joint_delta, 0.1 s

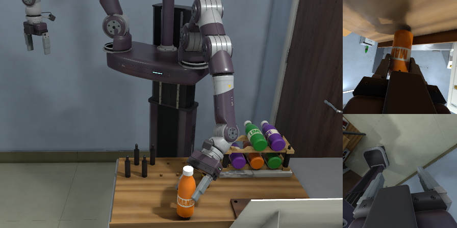R joints 65 19 8 112 0 41 -65, 215 -512 317, 0 0 -100, 0 -100 0, 94. L joints 40 43 73 38 -75 -43 -149, 535 393 103, 79 -20 -57, 24 97 0, 51. Torso joints 881. Base. Camera 1273 692 752, -80 -40 -44, -46 89 4

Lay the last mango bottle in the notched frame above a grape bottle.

L502473504517491498509490 B500500500
